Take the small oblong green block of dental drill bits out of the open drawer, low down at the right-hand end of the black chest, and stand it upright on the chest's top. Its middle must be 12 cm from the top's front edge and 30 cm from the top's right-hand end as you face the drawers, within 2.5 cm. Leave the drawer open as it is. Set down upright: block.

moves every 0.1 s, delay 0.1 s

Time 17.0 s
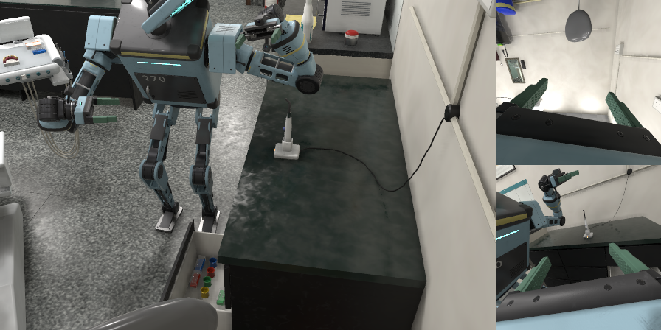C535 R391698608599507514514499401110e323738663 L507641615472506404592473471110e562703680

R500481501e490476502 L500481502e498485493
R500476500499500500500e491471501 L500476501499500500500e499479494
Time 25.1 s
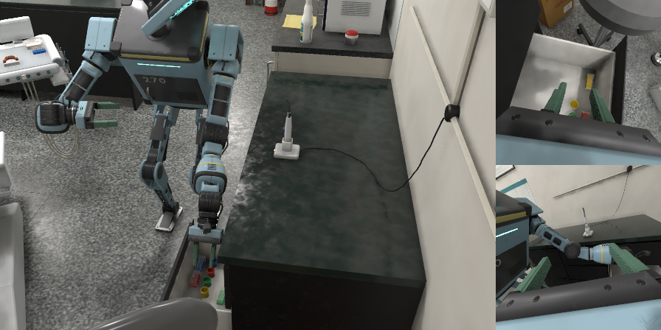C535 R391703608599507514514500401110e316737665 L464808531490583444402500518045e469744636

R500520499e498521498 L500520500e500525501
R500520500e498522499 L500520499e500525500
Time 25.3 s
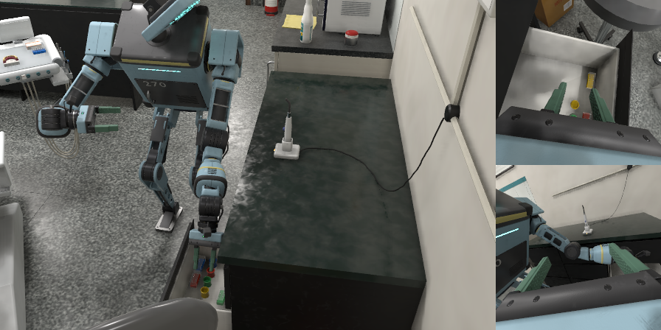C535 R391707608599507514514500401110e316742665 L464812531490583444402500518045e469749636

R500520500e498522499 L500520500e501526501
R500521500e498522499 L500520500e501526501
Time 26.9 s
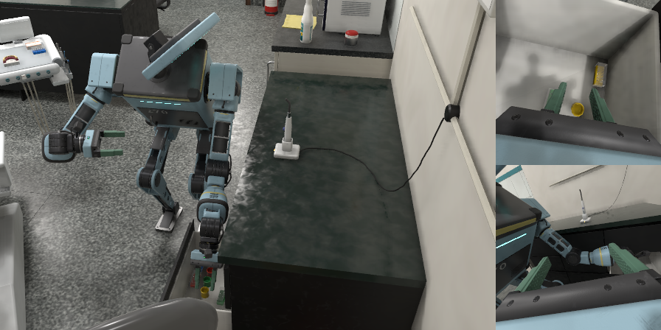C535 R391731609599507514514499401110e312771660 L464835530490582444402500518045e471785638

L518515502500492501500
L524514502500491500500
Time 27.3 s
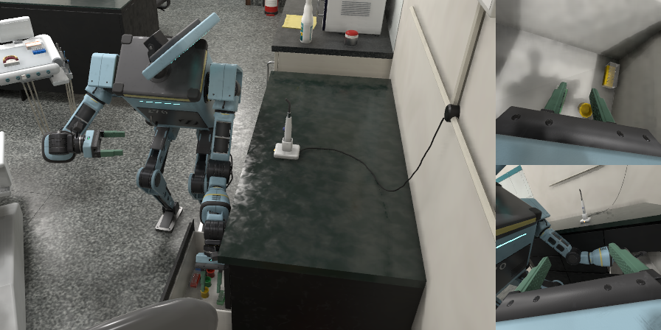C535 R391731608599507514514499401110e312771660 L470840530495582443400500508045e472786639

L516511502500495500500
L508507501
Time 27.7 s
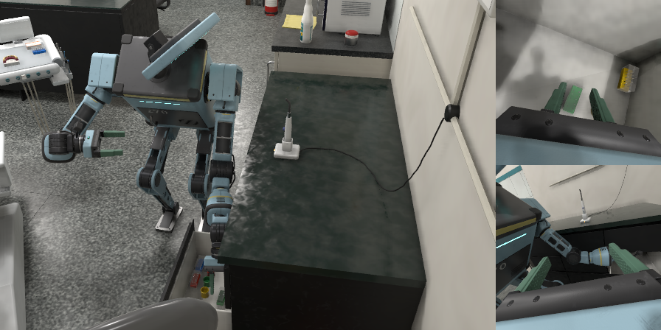C535 R391731609599507514514499401110e312771660 L477843531499582443400499501045e474787639

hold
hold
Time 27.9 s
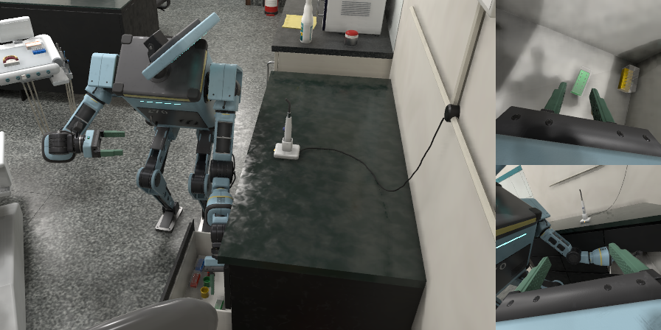C535 R391731609599507514514499401110e312771660 L477843531499582443400499501045e475787639

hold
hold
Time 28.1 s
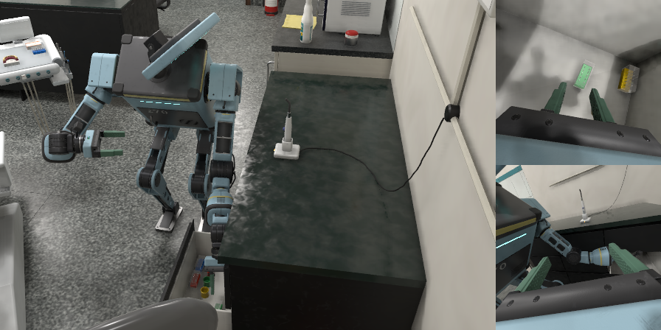C535 R391731609599507514514499401110e312771660 L477843531499582443400500501045e475787639

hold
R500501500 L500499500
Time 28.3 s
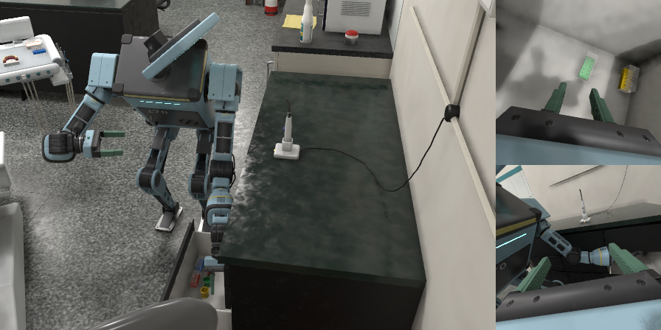C535 R391731609599507514514499401110e312771660 L477843531499582443400500501045e475787639

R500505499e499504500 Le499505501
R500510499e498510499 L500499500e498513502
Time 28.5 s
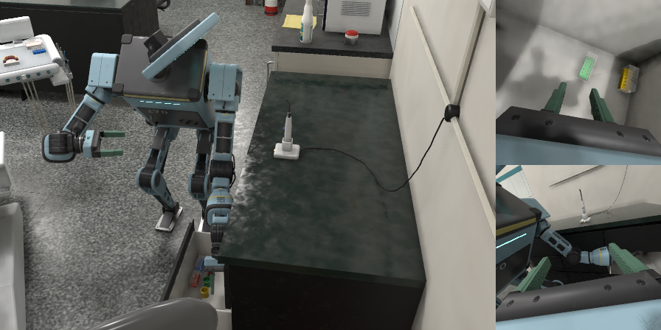C535 R391731609599507514514499401110e312771660 L477843531499582443400500501045e475787639

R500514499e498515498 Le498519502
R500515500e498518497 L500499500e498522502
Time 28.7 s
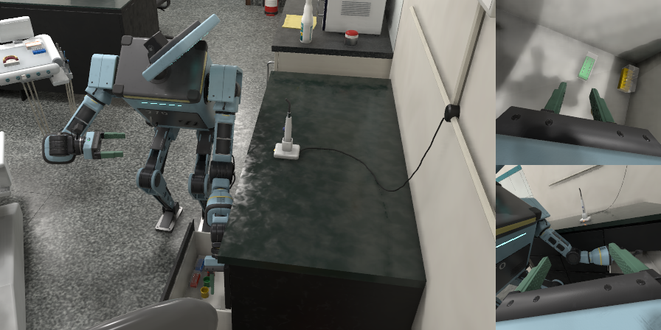C535 R391734608599507514514499401110e312773660 L477843531499582443400500501045e474789639

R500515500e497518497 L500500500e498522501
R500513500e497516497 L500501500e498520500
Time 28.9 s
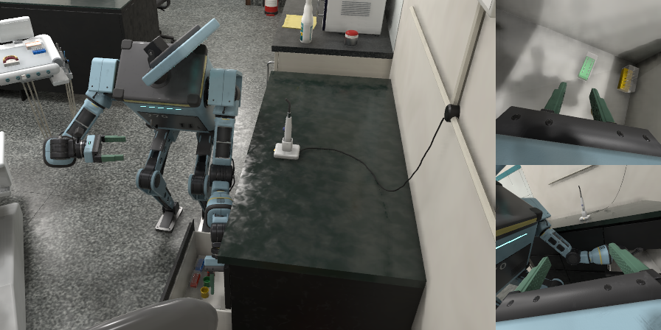C535 R391737608599507514514499401110e311777660 L477843531499582443400499501045e474794640

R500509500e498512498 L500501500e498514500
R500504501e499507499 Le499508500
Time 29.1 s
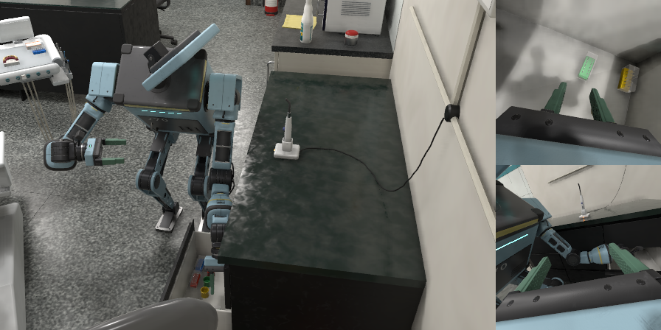C535 R391740608599507514514499401110e310781659 L477843531499582443400500501045e473798640

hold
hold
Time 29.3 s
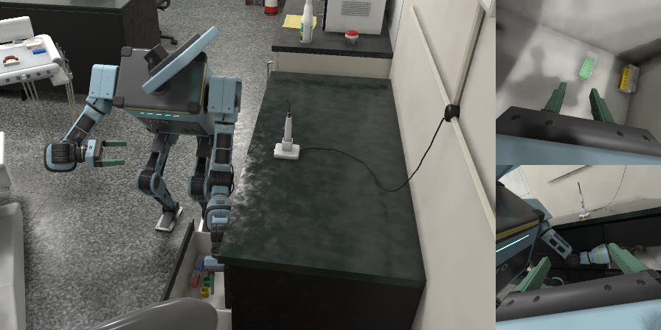C535 R391741608599507514514499401110e310782658 L477843531499582443400500501045e473800640

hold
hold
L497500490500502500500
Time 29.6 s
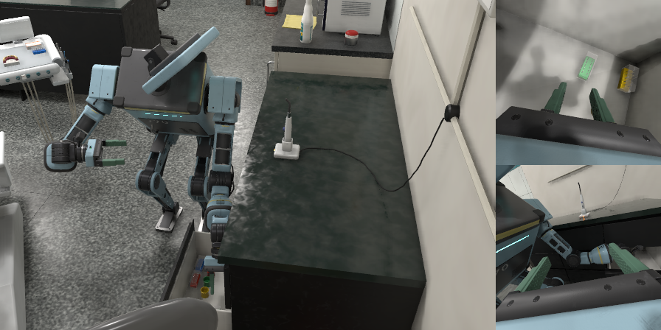C535 R391741608599507514514499401110e310782658 L477843531499582443400500501045e473800640

L494500479500505500500
L493501473500506499500
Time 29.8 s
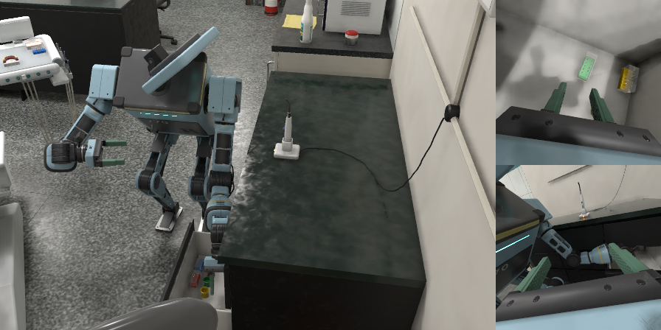C535 R391741608599507514514499401110e310782658 L477843529498582443400499503045e473799638

L494503474500506499500
L495508480
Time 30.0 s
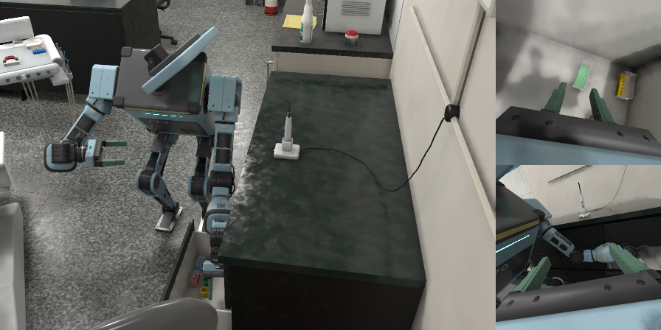C535 R391741608599507514514499401110e310782658 L475844523496582443400500507045e474795632

L497513486
L498516491
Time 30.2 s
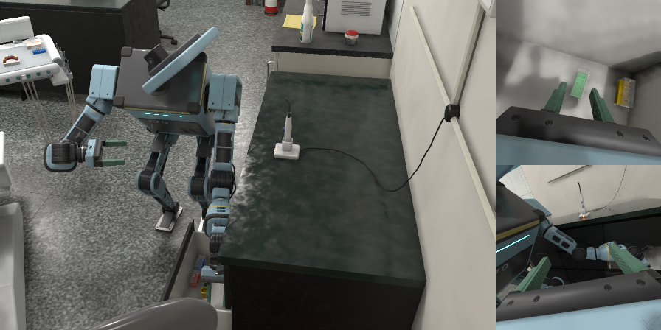C535 R391741608599507514514499401110e310782658 L474845519495582443401500510045e475790627

L499515494
L499511497
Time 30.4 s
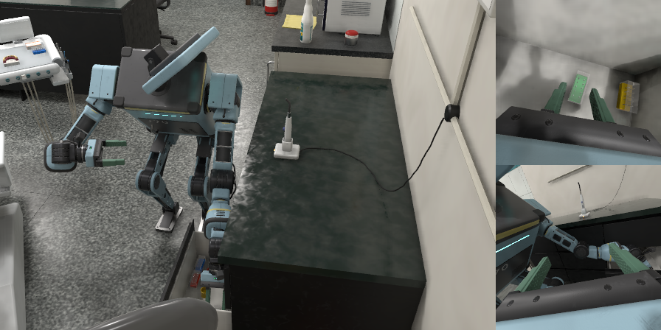C535 R391741608599507514514499401110e310782658 L474848517495582443401500510045e476787623

L500506498
hold
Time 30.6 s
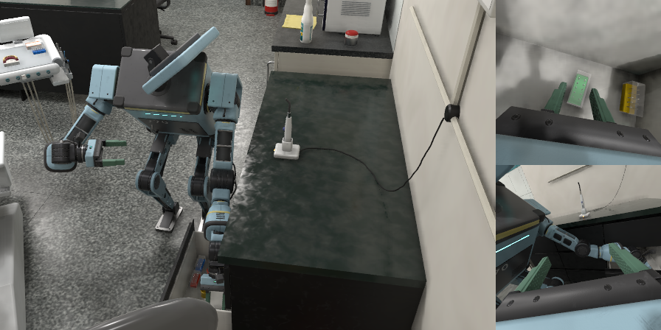C535 R391741608599507514514499401110e310782658 L474851516494582443401500510045e476785621

hold
hold
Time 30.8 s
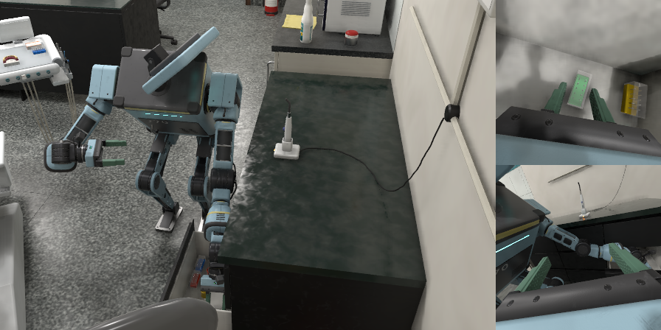C535 R391741608599507514514499401110e310782658 L474852516495582443400500510045e476784621

L500500500500500500472
hold
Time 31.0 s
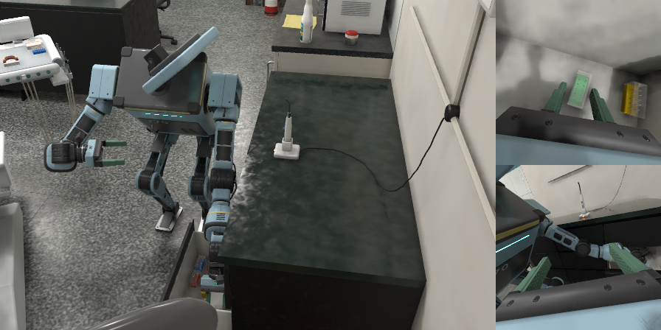C535 R391741608599507514514499401110e310782658 L474852516495582443400500510045e476784621

hold
hold
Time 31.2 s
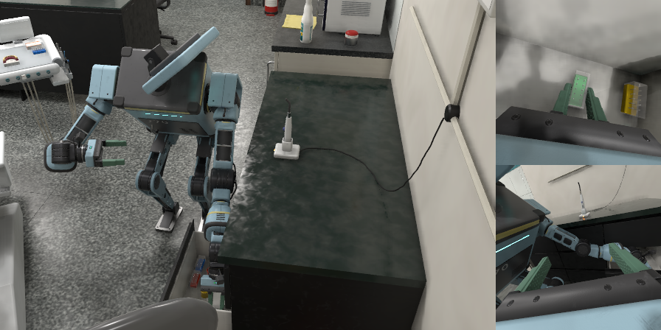C535 R391741608599507514514499401110e310782658 L474852516495582443400500510026e476784621

L500498500
L500486500
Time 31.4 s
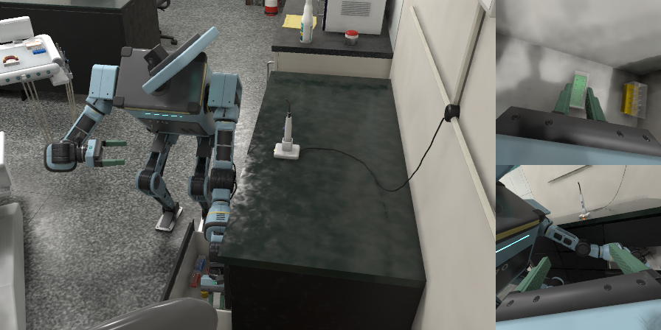C535 R391741608599507514514499401110e310782658 L474852516495582443400500510025e476784621

L498475502
L492473512
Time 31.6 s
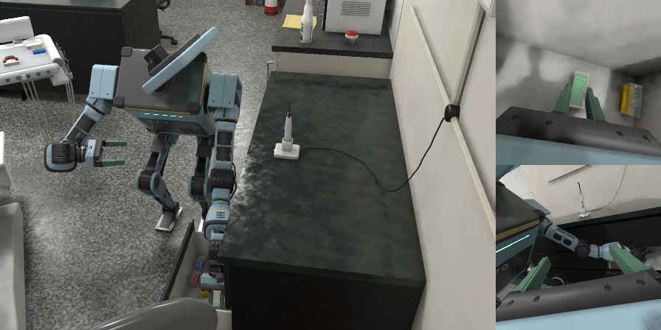C535 R391741608599507514514499401110e310782658 L474847516495582443400500510025e476785622

L486477522
L481482527
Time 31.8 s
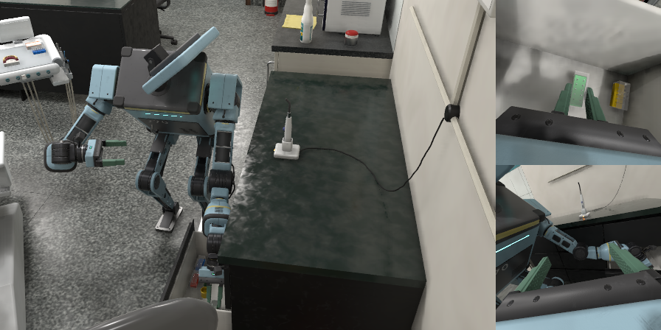C535 R391741608599507514514499401110e310782658 L471842519494582443401500510025e474789626

L481485526
L487483518
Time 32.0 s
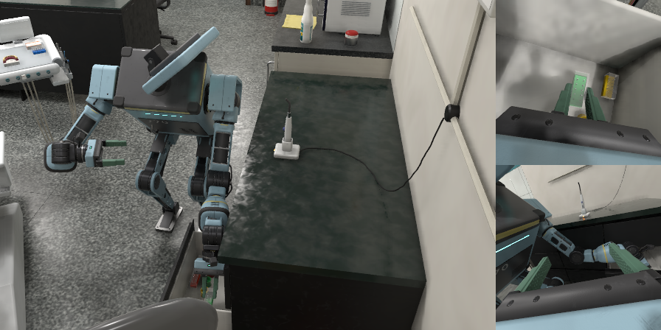C535 R391741608599507514514499401110e310782658 L467838525495582443401500510025e471795632

L494480508
L498486502
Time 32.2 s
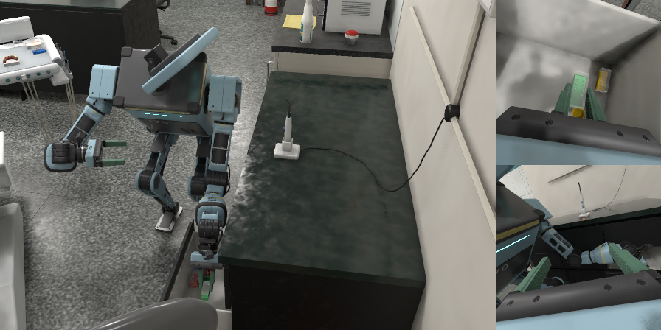C535 R391741608599507514514499401110e310782658 L465834528495582443401501510025e469797636

hold
hold
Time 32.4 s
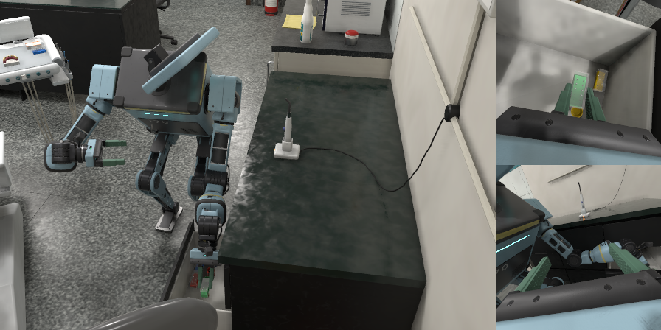C535 R391741608599507514514499401110e310782658 L465831528495582443401501510025e469797636

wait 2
R500497500 L500497500
R500493501e500493501 L500492500e501492500
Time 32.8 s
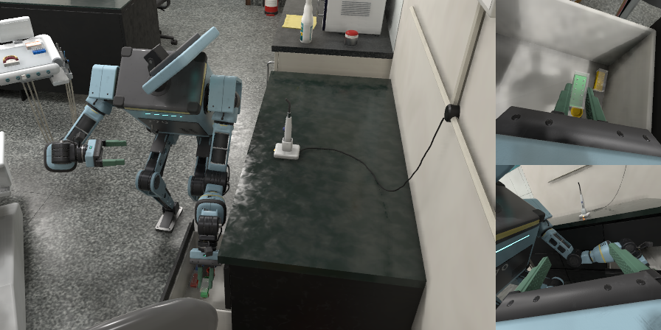C535 R391741608599507514514499401110e310782658 L465832528495582443401501510025e469797636

R500488501e501486503 L500487500e503484500
R500484501e502481504 L500483500e504479500
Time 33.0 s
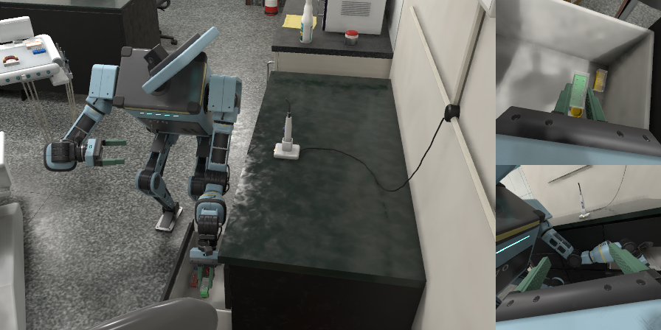C535 R391740609599507514514499401110e310781658 L465830528495582443401501510025e469796636

R500482501e502478504 L500481500500500501500e504476501
R500478500e502475503 L500477500e503473501
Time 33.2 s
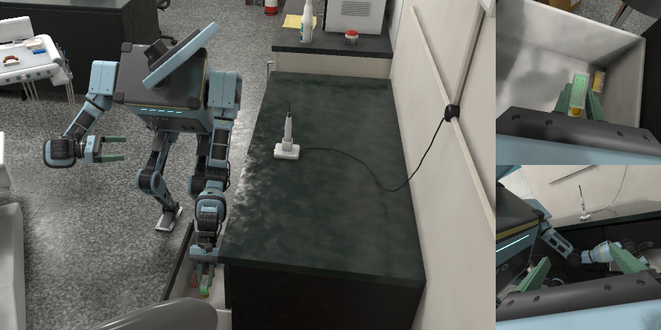C535 R391736609599507514514499401110e310777659 L465826528495582443401500510025e470791636

R500474500499500500500e503473501 L500473500e503472500
R501475500e503474502 L500475500e503473500
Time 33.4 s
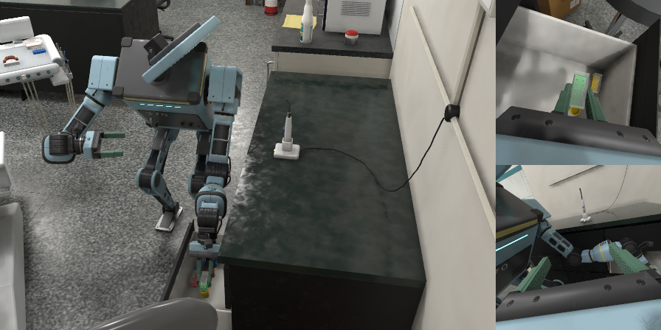C535 R391731609599507514514499401110e311771660 L465821528494582443401500510025e470786636

R500479500e502476503 L500479500e503473501
R500481500e502477504 L500480500e502474501
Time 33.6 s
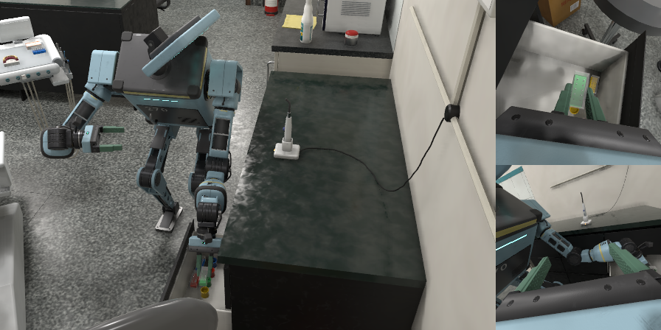C535 R391725609599507514514498401110e312766660 L465815528494582443401500510025e471779636

R500480500e502477503 L500480500e502474501
R500479500e502476503 L500479500e502474501
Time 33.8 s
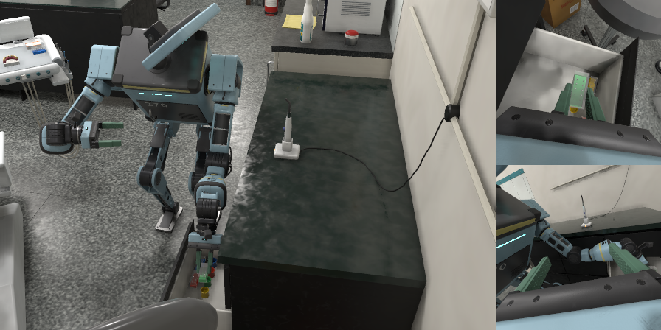C535 R391721609599507514514498401110e312760661 L465811528494582443401500510025e471774636

R500480500e502477504 L500480500e502474501
R500480500e502477503 L500480500e502474501
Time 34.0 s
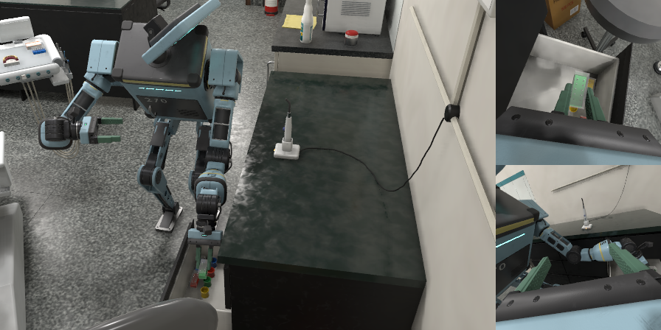C535 R391716609599507514514498401110e312755661 L465806528494582443400500510025e472768636

R500481500e502478503 L500481500e502475501
R500482500e502478503 L500481500e502475500
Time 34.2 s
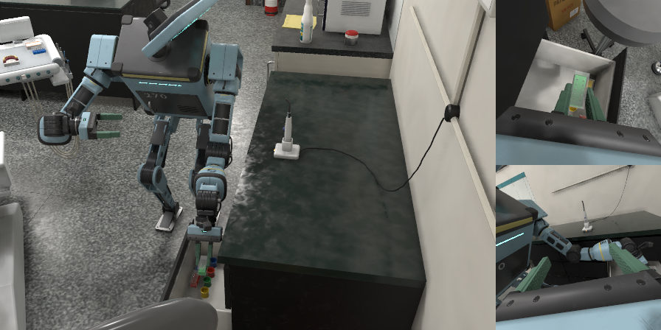C535 R391712609599507514514498401110e313750662 L465801528494582443400500510025e472762636

R500480500e502478502 L500480500e502475500
R500480499e502478502 L500480500e501476500
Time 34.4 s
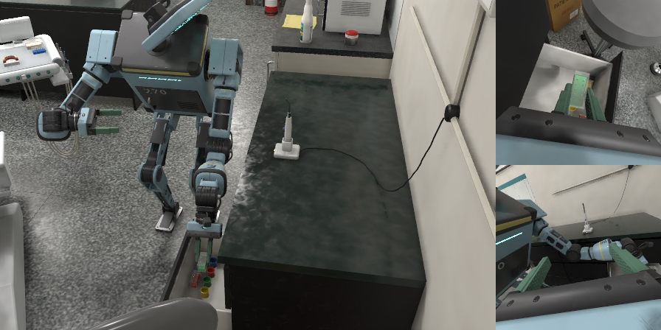C535 R391708609599507514514498401110e313745663 L465797528494582443401500510025e473757636

R500481500e501478502 L500481500e501477500
R500480500e501479502 L500481500e501477500
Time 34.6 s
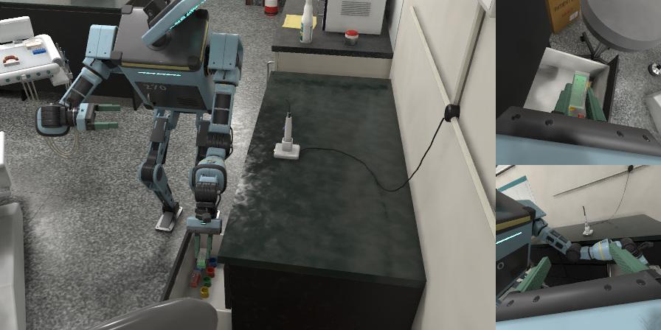C535 R391703609599507514514498401110e314740663 L465793528494582443401500510025e473751636

R500480499e501479501 L500481500e501477500
R500482500e502480502 L500482500e501478500
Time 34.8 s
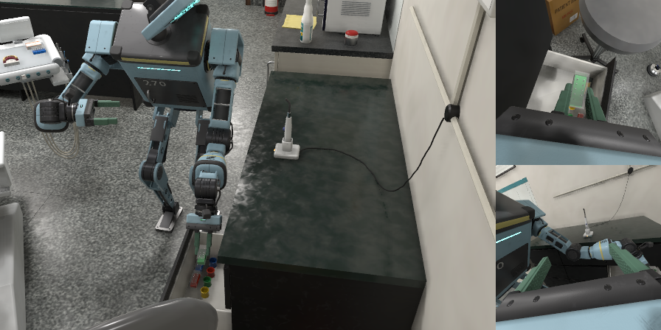C535 R391699609599507514514498401110e314736663 L465789528494582443400500510025e473746636

R500482500e501480502 L500481500e501478500
R500480500e501479501 L500479500e501478500
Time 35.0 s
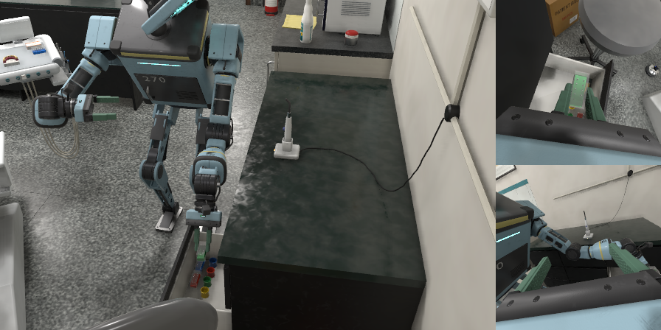C535 R391695609599507514514498401110e314731664 L465785528494582443400500510025e473741636

R500480500e501479501 L500480500e501478500
R500481500e501479501 L500481500e501478500
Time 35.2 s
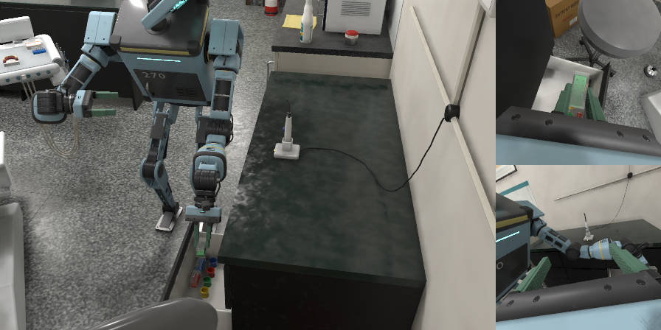C535 R391690609599507514514498401110e314726664 L465780528494582443400500510025e474736636

R500480500e501479501 L500480500e501478500
R500480500e501479501 L500480500e501478500
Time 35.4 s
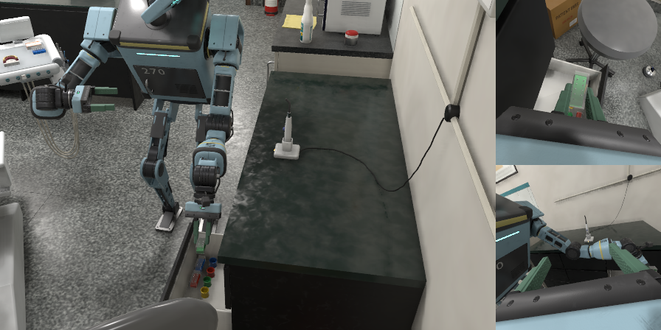C535 R391686609599507514514498401110e315722664 L465776528494582443400500510025e474731636

R500481499e501479501 L500481500e501478500
R500481499e501479501 L500480500e501478500
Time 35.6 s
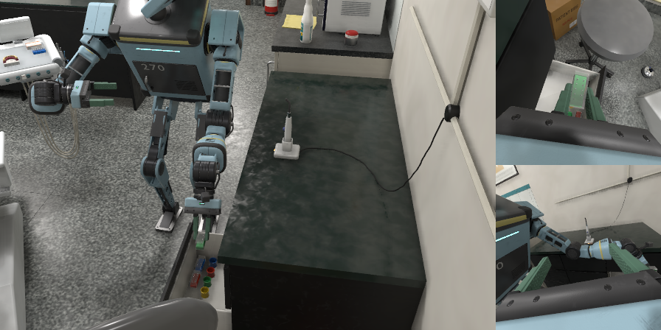C535 R391682609599507514514498401110e315717664 L465771528494582443400500510025e474727636

R500481500e501479502 L500480500e501477500
R500483500e501480503 L500483500e502476500
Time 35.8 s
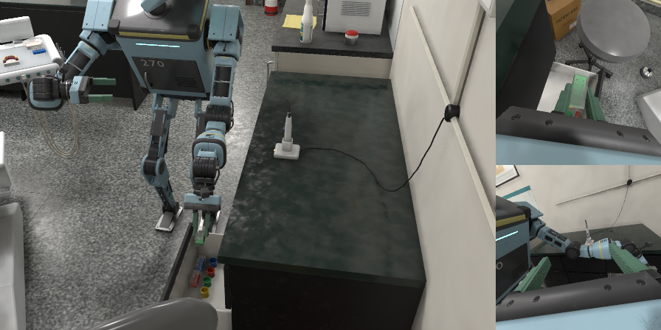C535 R391677609599507514514498401110e315713664 L465767528494582443400500510025e474722636

R500486500501500500500e501481504 L500488500e502476500
R500491500e501487503 L500493501e501483500
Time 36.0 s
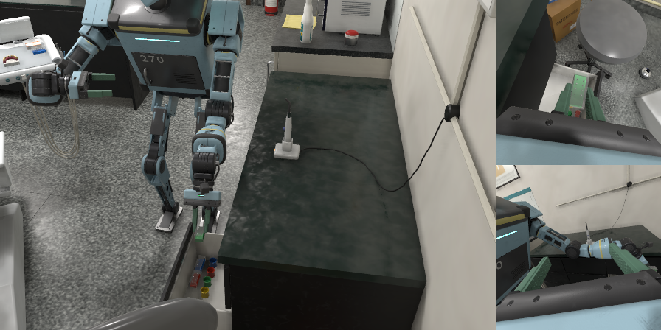C535 R391674609599507514514498401110e315708665 L464763528494582443400500510025e475716636

L500497501e501493500
L500501502
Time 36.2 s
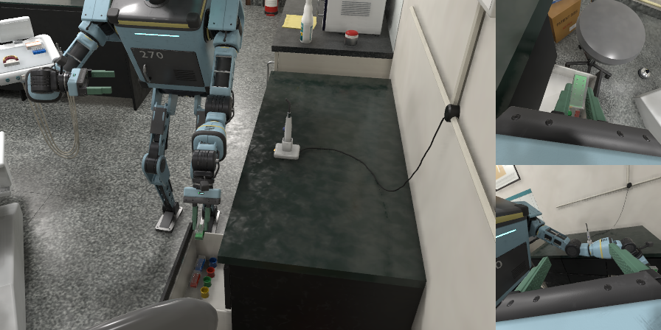C535 R391671609599507514514499401110e316705666 L465761528494582443400500510025e475712636

R500499500 L500499500
hold
